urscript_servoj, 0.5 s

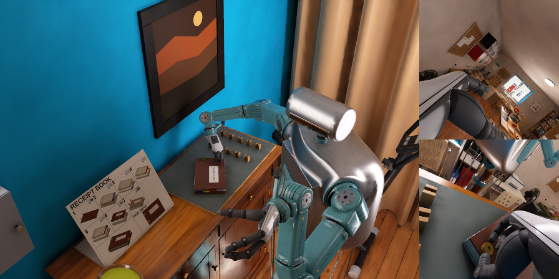R joints -3 71 -3 70 107 -94 -118, 269 -532 44, 0 0 -100, -12 99 0, 14, tips 18 27 106, 18 67 108, 6 43 74. L joints 65 32 1 128 -1 -105 102, 466 408 611, 99 -11 0, -11 -99 0, 96, tips 15 12 123, 21 -106 124, 4 -106 125. Torso joints 514. Base. Camera 621 1024 1339, -16 -79 -59, -97 22 -3
servoj([-0.0550, 1.2306, -0.0505, 1.2221, 1.8725, -1.6344, -2.0597]) # right
rq_move(218) # right
set_thumb([0.018, 0.027, 0.106]) # right
set_index([0.018, 0.067, 0.108]) # right
set_middle([0.006, 0.043, 0.074]) # right
servoj([1.1328, 0.5529, 0.0212, 2.2317, -0.0183, -1.8406, 1.7827]) # left
rq_move(0) # left
set_thumb([0.015, 0.012, 0.123]) # left
set_index([0.021, -0.106, 0.124]) # left
set_middle([0.004, -0.106, 0.125]) # left
set_torso([0.514])
set_base([0.000, 0.000, 0.0000])

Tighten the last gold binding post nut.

servoj([-0.0599, 1.2293, -0.0485, 1.2305, 1.8687, -1.6304, -2.0514]) # right
rq_move(238) # right
set_thumb([0.018, 0.032, 0.106]) # right
set_index([0.018, 0.062, 0.108]) # right
servoj([1.1325, 0.5528, 0.0224, 2.2327, -0.0172, -1.8406, 1.7823]) # left
set_base([0.000, 0.000, 0.0004])
